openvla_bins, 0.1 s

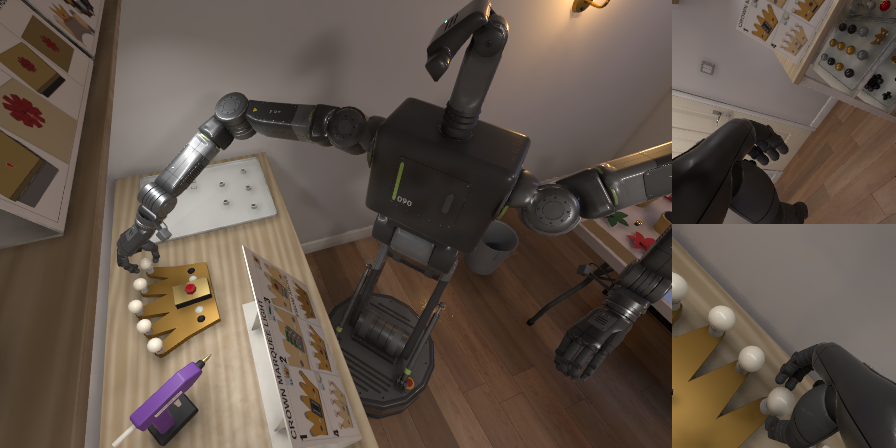R -549 114 972, -5 65 76, -84 38 -38, 38, tips 15 20 124, 24 73 125, 6 74 126, -10 41 63, -21 40 57. L 527 305 745, 0 92 38, 93 -14 33, 60, tips 15 -9 124, 21 -84 125, 4 -84 125, -12 -85 122, -27 -84 111. Base. Camera 896, 5 -65 -75

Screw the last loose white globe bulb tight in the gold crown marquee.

128 128 128 128 128 128 100 128 128 128 128 128 128 128 128 128 128 128 129 127 128 129 128 128 128 128 128 128 159 128 128 128 128 128 128 128 128 128 128 128 128 128 128 128 128 128 128
